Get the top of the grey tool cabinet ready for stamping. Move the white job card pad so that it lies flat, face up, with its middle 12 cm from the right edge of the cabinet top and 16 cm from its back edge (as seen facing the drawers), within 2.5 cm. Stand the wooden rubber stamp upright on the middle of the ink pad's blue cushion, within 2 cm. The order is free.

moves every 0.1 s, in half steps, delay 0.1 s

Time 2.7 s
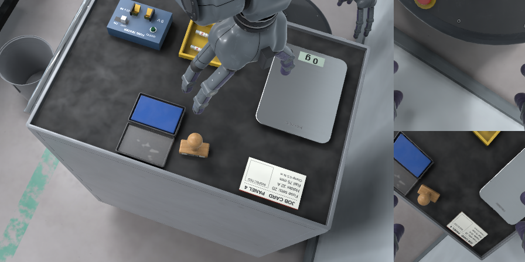C569 R524662338500600500590500543151t522413676i522587676m478587676r478413676e474640420 L676858513504600492477509597151t522587676i522413676m478413676r478587676e644706575

hold
R500494500e500494500 L500494500
R500480500e500480500 L500480500e500480500
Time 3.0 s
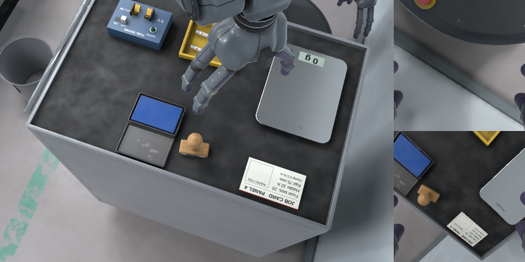C569 R524662338500600500590500543151t522413676i522587676m478587676r478413676e474640420 L676858513504600492477509597151t522587676i522413676m478413676r478587676e644706575

R500464500e500466500 L500464500e500466500
R501454502e501462497 L501456502e501458502
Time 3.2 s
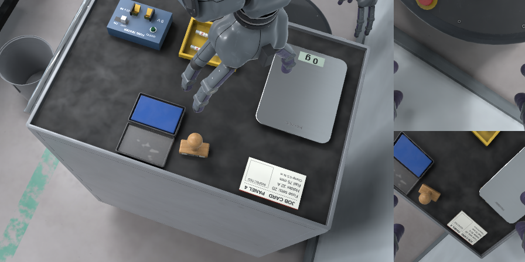C569 R524659338500600500590500543151t522413676i522587676m478587676r478413676e474638420 L676855513504600492477509597151t522587676i522413676m478413676r478587676e644704575

R501454502e501462497 L501456502e501456502
R500462500e499456503 L500464500e501460497
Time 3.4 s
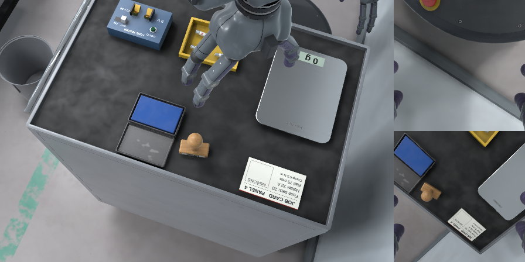C569 R524652338500600500590500543151t522413676i522587676m478587676r478413676e474632420 L676849513504600492477509597151t522587676i522413676m478413676r478587676e644697576

R499478498e498464504 L500478500e500474496
L500492500
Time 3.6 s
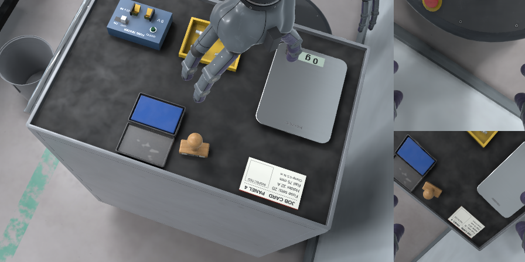C569 R524650338500600500590500543151t522413676i522587676m478587676r478413676e474629420 L676846513504600492477509597151t522587676i522413676m478413676r478587676e644695576

hold
hold
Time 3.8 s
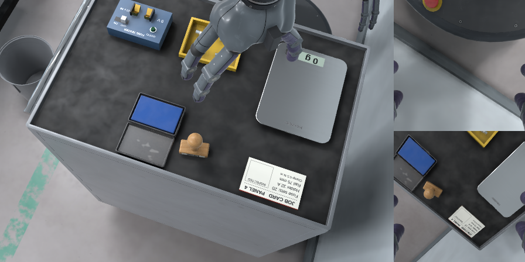C569 R524650338500600500590500543151t522413676i522587676m478587676r478413676e474627420 L676846513504600492477509597151t522587676i522413676m478413676r478587676e644694575

hold
R503502498500494504500t500503500i500497500m500497500r500503500e503504493
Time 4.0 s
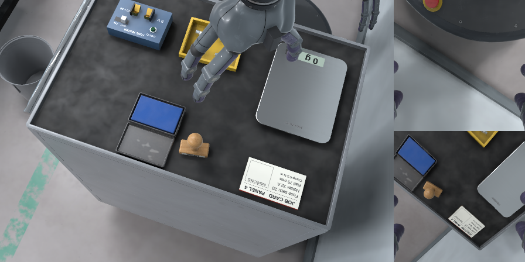C569 R524650338500600500590500543151t522413676i522587676m478587676r478413676e474627420 L676846513504600492477509597151t522587676i522413676m478413676r478587676e644694575

R509508495500486507500t500512500i500489500m500489500r500511500e507500489 Le501500497
R511512491499484510500i500488500m500488500r500512500e505496490 Le500502500
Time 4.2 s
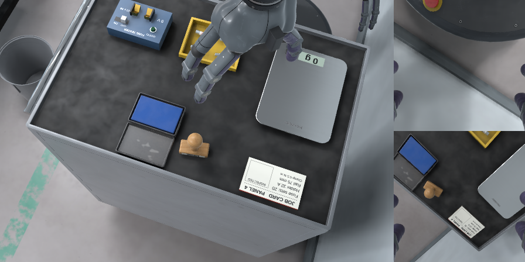C569 R524651337497600500588502548147t522417676i522583676m478583676r478417676e475628419 L676846513504600492477509597151t522587676i522413676m478413676r478587676e644694575

R509512492497482511500t500510500i500489500m500489500r500511500e506498487
R509512492498480513500t500506500i500491500m500491500r500509500e507496489 Le501500502
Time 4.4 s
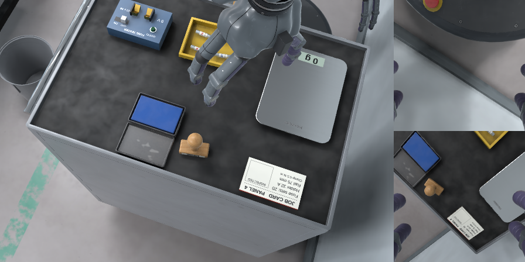C569 R525652336493600499584506554131t522425676i522575676m478575676r478425676e475627418 L676846513504600492477509597151t522587676i522413676m478413676r478587676e644694575

R512514493500480512500t500505500i500496500m500496500r500504500e508496486
R518520487499470517500t500505500i500496500m500496500r500504500e513496483 Le502500499
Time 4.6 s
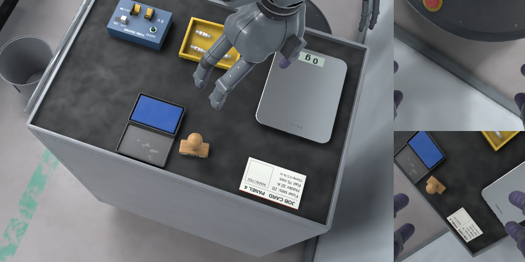C569 R526653336490599498581509558124t522428676i522571676m478571676r478429676e476627417 L676846513504600492477509597151t522587676i522413676m478413676r478587676e644694575

R522532482498458524500t500499501i500494501m500494501r500506501e516502476
R525534480499452529500t500496500i500500499m500500499r500500499e520508474
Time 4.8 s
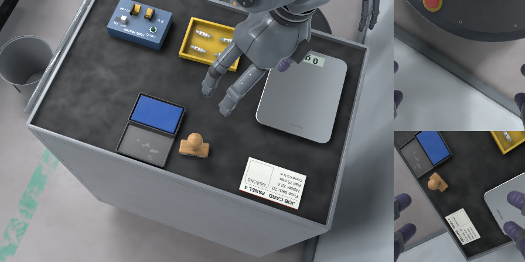C569 R528656334483598496571515569120t522431676i522570676m478570676r478430676e477627415 L676846513504600492477509597151t522587676i522413676m478413676r478587676e644694575

R527536479497450530500t500501500i500497500m500497500r500503500
R527534479497450530500t500514500i500483500m500483500r500517500
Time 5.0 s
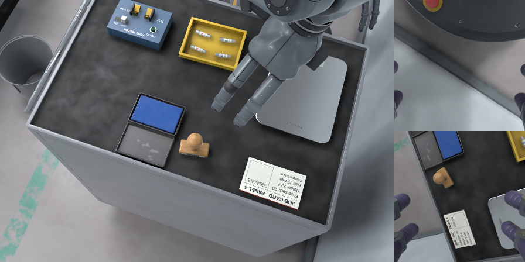C569 R530660331473596492555522581121t522427677i522568676m478568676r478432676e480628412 L676846513504600492477509597151t522587676i522413676m478413676r478587676e644694575

R524534481497450530500t500502499i500499500m500499500r500501500
R525536480497450530500t500499499i500504499m500504499r500496499
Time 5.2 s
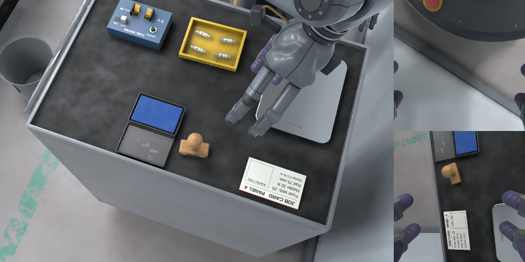C569 R533664328462591483530529591102t522437677i522558677m478558677r478442677e482629409 L676846513504600492477509597151t522587676i522413676m478413676r478587676e644694575

R525536480497450530500t500495499i500510499m500510499r500490499
R525538483497450530500
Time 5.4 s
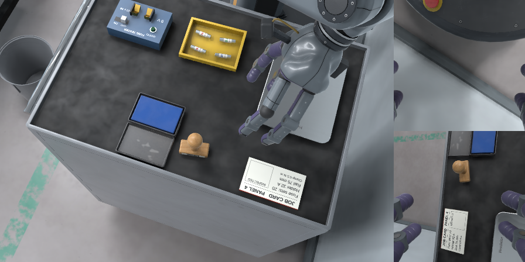C569 R535667326458587477514532594114t522432676i522565676m478565676r478435676e483630409 L676846513504600492477509597151t522587676i522413676m478413676r478587676e644694575

R524536481499450529500
R524536481499450529500
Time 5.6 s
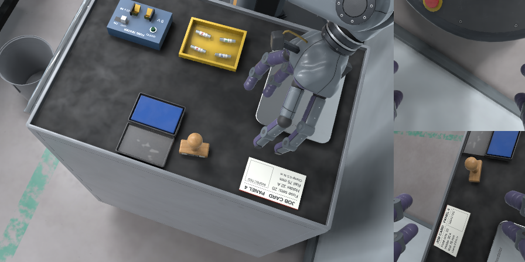C569 R538672324453582467492533594117t522432676i522568676m478568676r478432676e484631408 L676846513504600492477509597151t522587676i522413676m478413676r478587676e644694575

R522536482496448528500
R522536482496448528500
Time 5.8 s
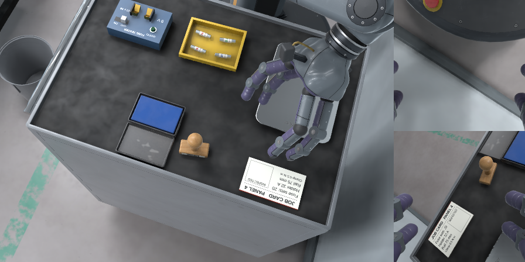C569 R541676320452575455465530588117t522432676i522568676m478568676r478432676e484632408 L676846513504600492477509597151t522587676i522413676m478413676r478587676e644694575

R521536480498450527500
R521536480499450529500
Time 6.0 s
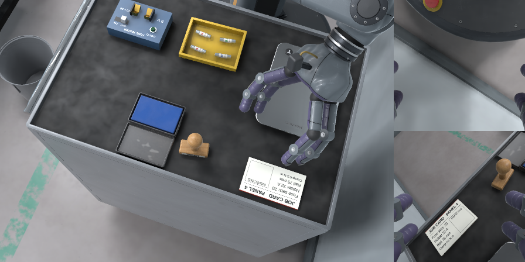C569 R543679319453571448450527582117t522432676i522568676m478568676r478432676e483632409 L676846513504600492477509597151t522587676i522413676m478413676r478587676e644694575

R521538480497450530500
R519534481498452527500
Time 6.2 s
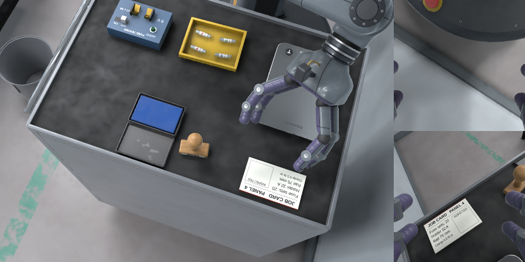C569 R545683316456565439432520571117t522432676i522568676m478568676r478432676e483633409 L676846513504600492477509597151t522587676i522413676m478413676r478587676e644694575

R517532485498454524500
R515528486496460521500
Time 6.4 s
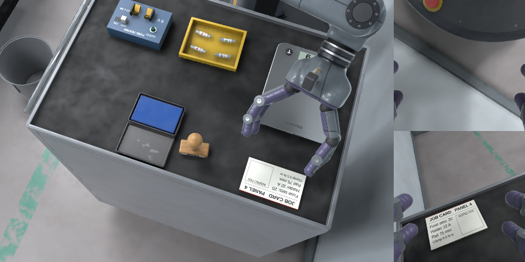C569 R547687313461561431419512557117t522432676i522568676m478568676r478432676e481633411 L676846513504600492477509597151t522587676i522413676m478413676r478587676e644694575

R513524487497466518500
R508520490499474514500
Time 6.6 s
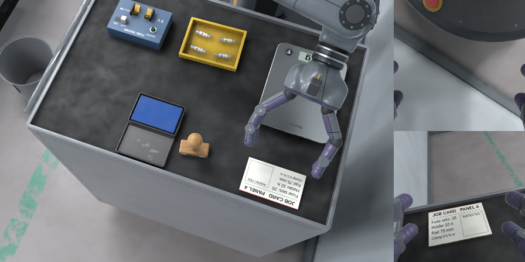C569 R549689312467557425411506544117t522432676i522568676m478568676r478432676e480633412 L676846513504600492477509597151t522587676i522413676m478413676r478587676e644694575

R508514493499480510500
R504506495499488505500
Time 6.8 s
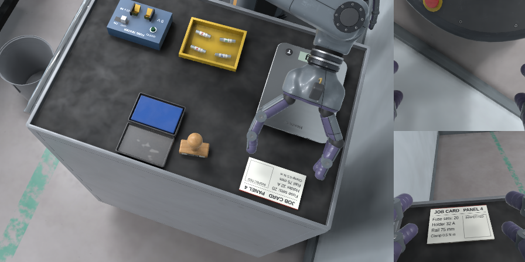C569 R550691311471555422407501536117t522432676i522568676m478568676r478432676e479633413 L676846513504600492477509597151t522587676i522413676m478413676r478587676e644694575

hold
hold
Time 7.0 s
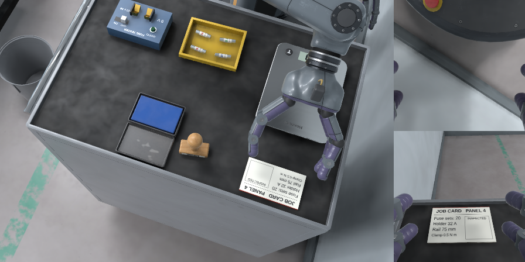C569 R551692310472554421405500533117t522432676i522568676m478568676r478432676e479633414 L676846513504600492477509597151t522587676i522413676m478413676r478587676e644694575

hold
R498510492
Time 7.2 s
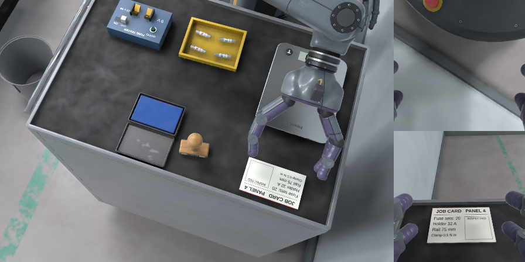C569 R551692310473554421405500533117t522432676i522568676m478568676r478432676e478633414 L676846513504600492477509597151t522587676i522413676m478413676r478587676e644694575

R492518484
R489528474
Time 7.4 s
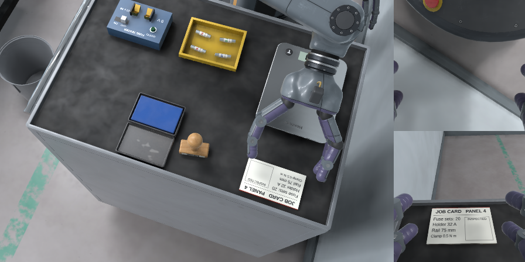C569 R550693309472554421406500533117t522432676i522568676m478568676r478432676e479633414 L676846513504600492477509597151t522587676i522413676m478413676r478587676e644694575

R489536469
R491540473502498499500
